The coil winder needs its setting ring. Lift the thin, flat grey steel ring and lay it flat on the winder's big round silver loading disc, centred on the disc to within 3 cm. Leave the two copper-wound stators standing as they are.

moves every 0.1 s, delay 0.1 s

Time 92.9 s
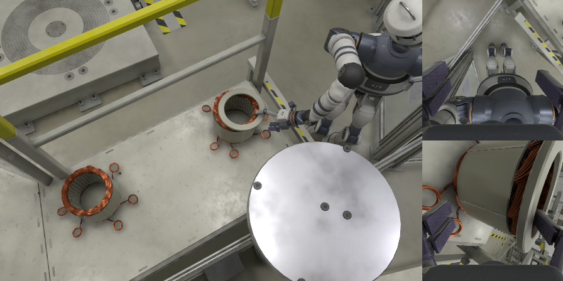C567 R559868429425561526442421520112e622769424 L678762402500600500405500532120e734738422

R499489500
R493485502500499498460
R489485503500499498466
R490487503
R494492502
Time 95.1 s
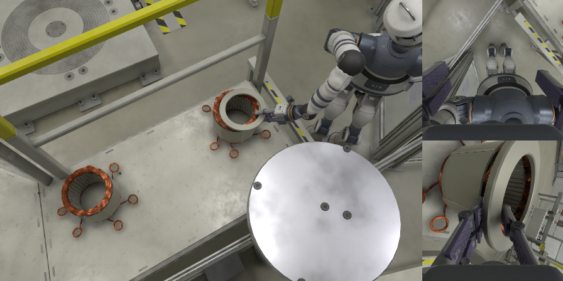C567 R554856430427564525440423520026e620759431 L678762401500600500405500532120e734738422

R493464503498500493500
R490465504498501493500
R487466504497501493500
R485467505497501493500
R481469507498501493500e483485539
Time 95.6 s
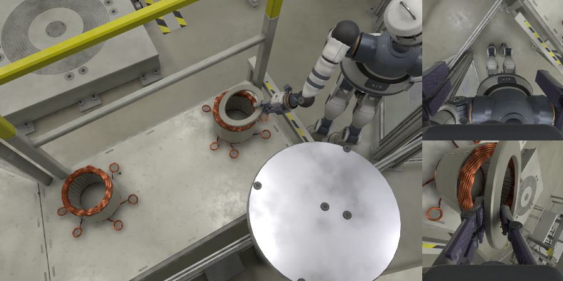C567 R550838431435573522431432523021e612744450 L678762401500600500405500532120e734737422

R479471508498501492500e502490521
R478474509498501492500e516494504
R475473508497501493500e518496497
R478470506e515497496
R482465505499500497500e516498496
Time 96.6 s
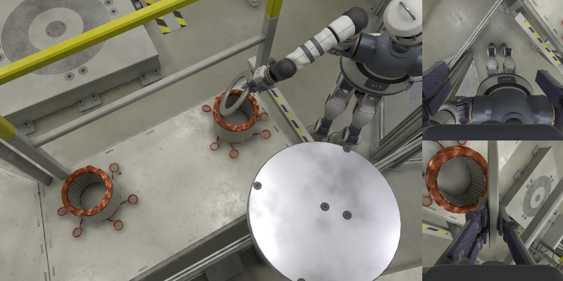C567 R534807436449584518420446527012e619738458 L678762401500600500405500532120e734738422

hold
R501495500500500503500
hold
hold
R502489497501498502500e508501494
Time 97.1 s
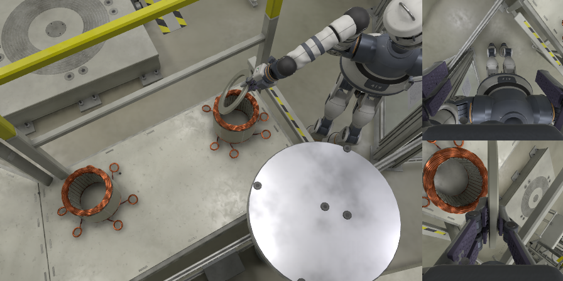C567 R533805437448583518421445527012e620738458 L678762401500600500405500532120e734738422

R503481493501495502500e514501493
R505466487501490503500e521501492
R508456483501486503500e524502492
R508447480500483504500e523502493
R509444478500482503500e518502494
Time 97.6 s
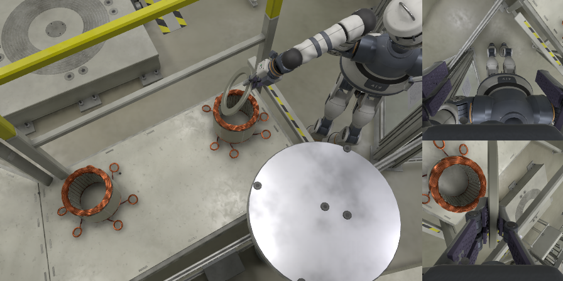C567 R535792431446584509417446514012e625738457 L678762401500600500405500532120e734738422

R508441477500482504500e511501496
R509442477500482504500e504500498
R509445477500481504500e499500500
R510448477500480504500e494499502
R511453478499480504500e492499503
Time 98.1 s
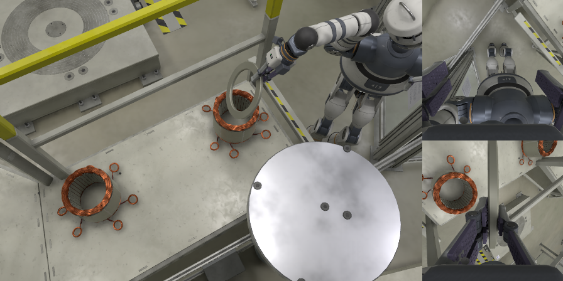C567 R540765420446584491417446485012e627738456 L678762401500600500405500532120e734738422

R513458479499480503500e490500504
R515464480499480503500e490500504
R516469481498480503500e492500505
R517476481498480503500
R517481482498481503500
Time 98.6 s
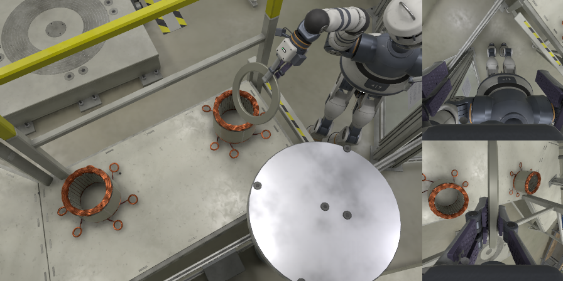C567 R547748409453584472428445457012e620738458 L678762401500600500405500532120e734738422

R519487483498481503500e504498502
R521491484498480502500e508499501
R522494486498480502500e511499500
R522497486499481502500e510499499
R522498486499481501500e508500500
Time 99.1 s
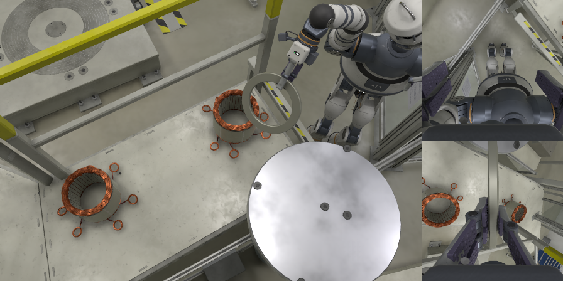C567 R557745401466583456449444435012e619738458 L678762401500600500405500532120e734738422

R522497486498481501500e505500501
R522497487498481501500
R522497487498480501500
R522496487498480501500
R522497487497480501500
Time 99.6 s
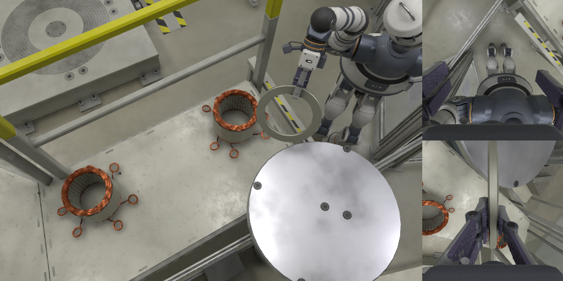C567 R568745394484583447475445420012e619738458 L678762401500600500405500532120e734738422

R521498487497481501500
R521500487498482500500
R519503489498483500500
R516507490497485500500
R513510492497488500500
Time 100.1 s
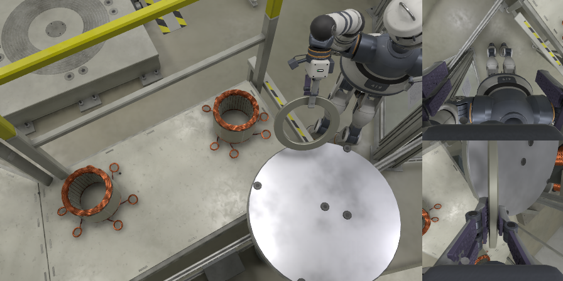C567 R578748387502583445502445417012e616740457 L678762401500600500405500532120e734738422

R511512495498490500500
R507514498498494500500e514497501
R504514499498497500500e517498500
R501508501
hold
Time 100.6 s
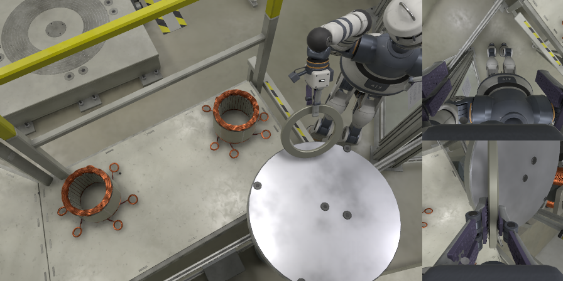C567 R582757384509583444513444418012e622739456 L678762401500600500405500532120e734738422

hold
hold
R501496501497500499500
hold
R501496501497500500500
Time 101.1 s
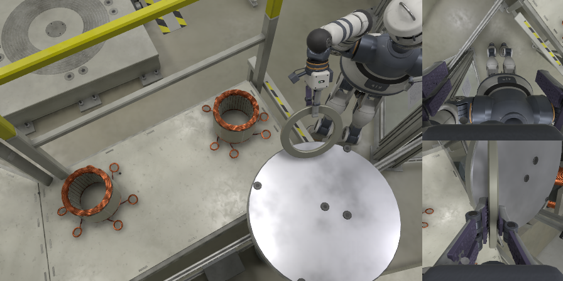C567 R582757384509583445513444418012e622739456 L678762401500600500405500532120e734738422

hold
hold
hold
hold
R500495501497500499500
hold
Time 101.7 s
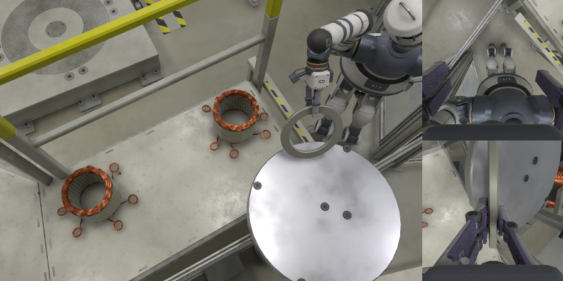C567 R582757384509583444513444418012e623738456 L678762401500600500405500532120e734738422

R501495502
R501495502497500500500
hold
R500496501
hold
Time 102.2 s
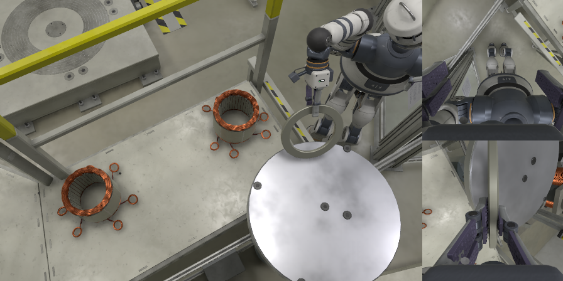C567 R582757384509582443513443419012e623738457 L678762401500600500405500532120e734738422

R500499500496500500500
R501502498494500499500e510500495
R503506494491500498500
R503509488488500498500e516501496
R504510481486500499500e514500496
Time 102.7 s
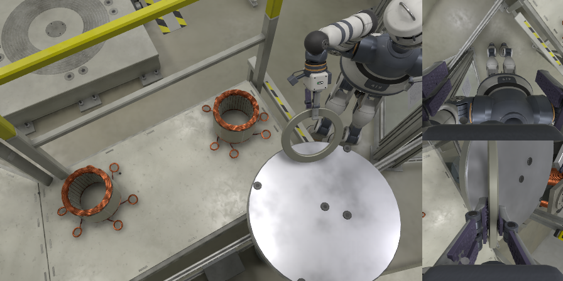C567 R582760382510578438512437423012e626739456 L678762401500600500405500532120e734738422

R505511473486500498500e509503492
R507510466487500498500e503503492
R507511462488500498500e499506489
R508509460488500498500e498507487
R508509460489500498500e495508485
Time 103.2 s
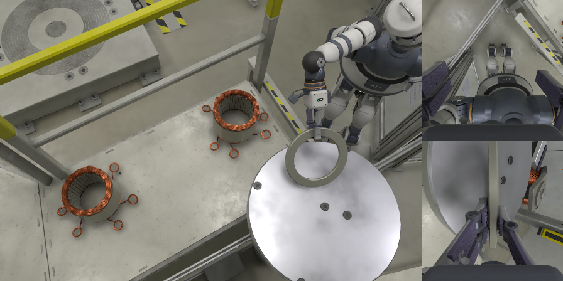C567 R584767365512563423510422438012e630741451 L678762401500600500405500532120e734738422

R508508462491500498500e494508487
R507507464491500498500
R507506466492500499500
R507504469494500499500
R506504471494500499500
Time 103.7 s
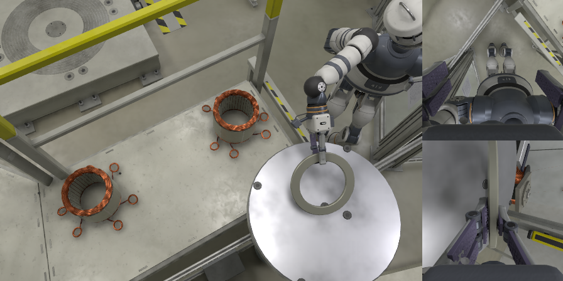C567 R588772346513552416509415448012e628746444 L678762401500600500405500532120e734738422

R506504472494499499500
R505504472494500499500
R506504473494500499500
R505506476497500499515
R504506483498499499500
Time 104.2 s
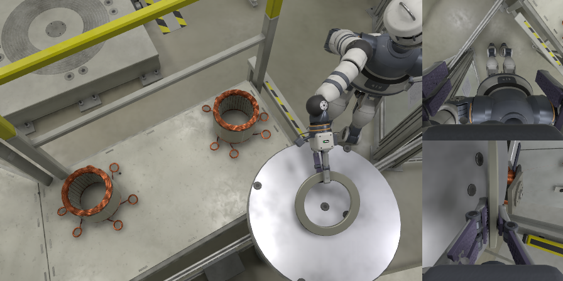C567 R590775332514545412507411455012e624752437 L678762401500600500405500532120e734738422

R502509492500499500524
R500514499502500501500
R500518504506500501500e506505496
R500520505507500501500
R500517504507500501500
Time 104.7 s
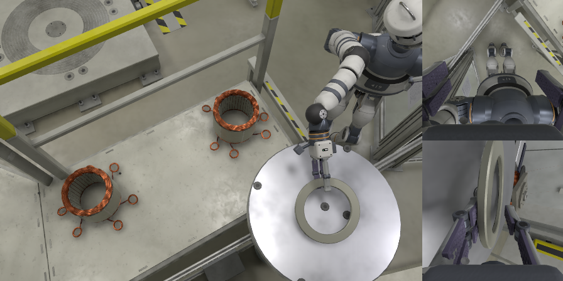C567 R591783329514549414508413451037e623756433 L678762401500600500405500532120e734738422

R500516504507500501500
R500511503505500501500
hold
hold
R501498501
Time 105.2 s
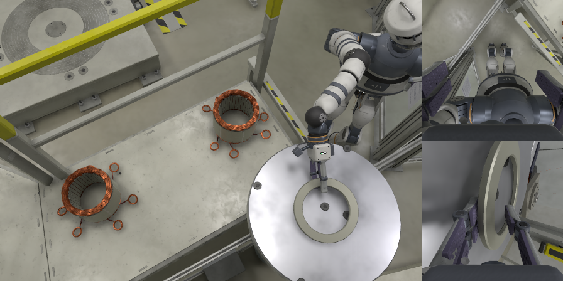C567 R590789331513556418509417445037e624758431 L678762401500600500405500532120e734738422

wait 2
R501500501
R500503501
R500505501
R500505501
R501504501
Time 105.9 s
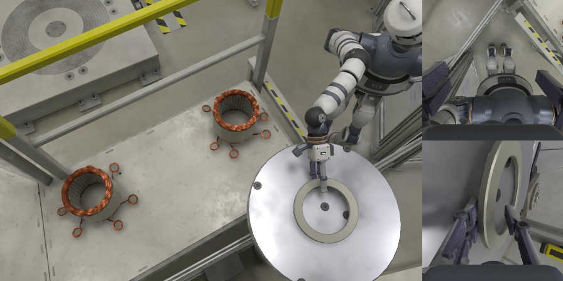C567 R590790331513556418509417445037e624758431 L678762401500600500405500532120e734738422

R501505501
R501507501
R500500500500500500500
hold
hold
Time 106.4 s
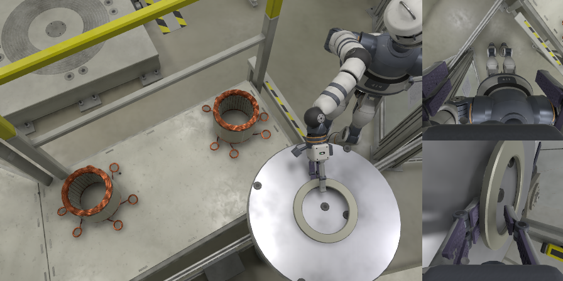C567 R590792331513555418509417446035e624758432 L678762401500600500405500532120e734738422

R501499500501500500500
hold
hold
R501500501501500500500
R500499503505500501500
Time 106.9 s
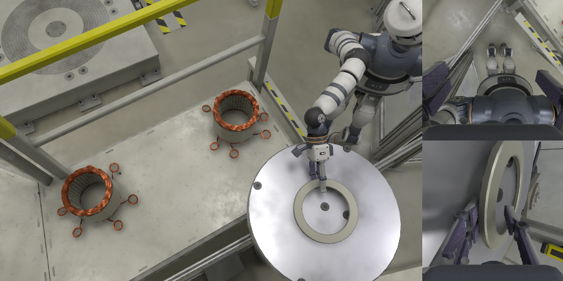C567 R590791331513555418509417445036e624758432 L678762401500600500405500532120e734738422

R500498507508500501500
R498497513509500502500
R497497518508500502500
R496498521507500501500
R497498521505500500500
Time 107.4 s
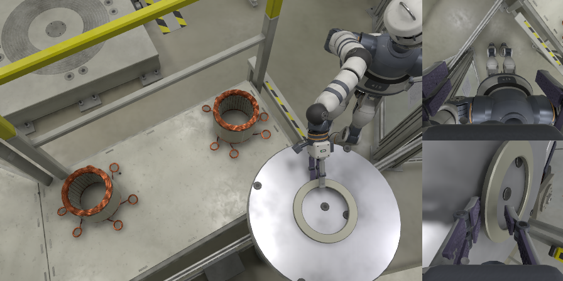C567 R590791336512565425511424436036e625757432 L678762401500600500405500532120e734738422

R496493520503500500500
R497490517502499501508
R497480515
R498470514501500500526
R498462510e494494507
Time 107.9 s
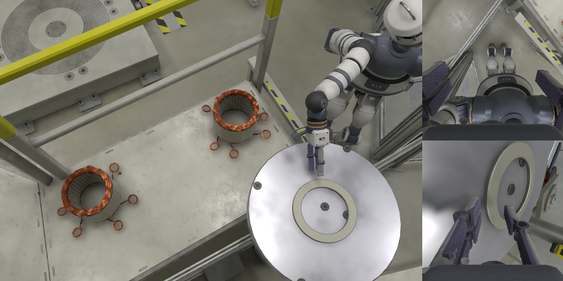C567 R588785345512568428511427433036e627752437 L678762401500600500405500532120e734738422

R499460507500500500534e491497503
R499466504
R499473504
R499482503
R499490502
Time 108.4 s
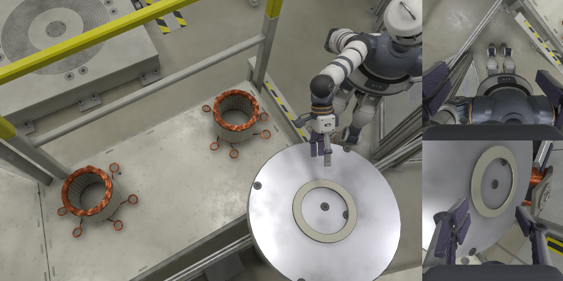C567 R588768349511568428511427432070e623750439 L678762401500600500405500532120e734738422

hold
R500499500
hold
hold
hold
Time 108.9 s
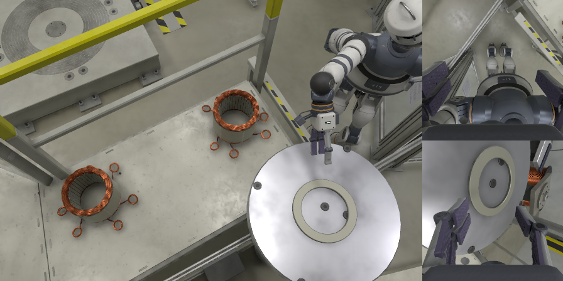C567 R587766349512568428511427433070e621750440 L678762401500600500405500532120e734738422

hold
hold
hold
hold
hold
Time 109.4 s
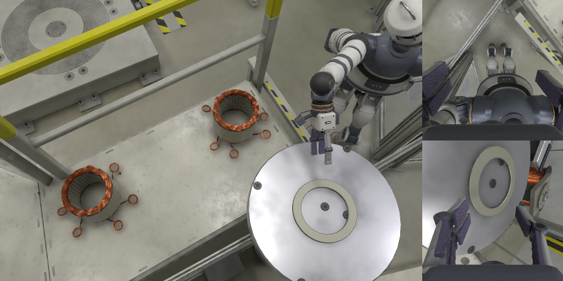C567 R587766349512568428511427433070e621750440 L678762401500600500405500532120e734738422

hold
hold
hold
hold
hold
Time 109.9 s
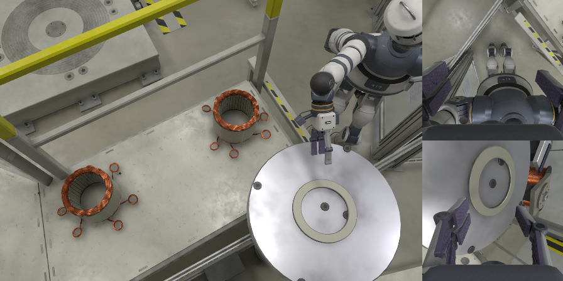C567 R587766349512568428511427433070e621750440 L678762401500600500405500532120e734738422

done
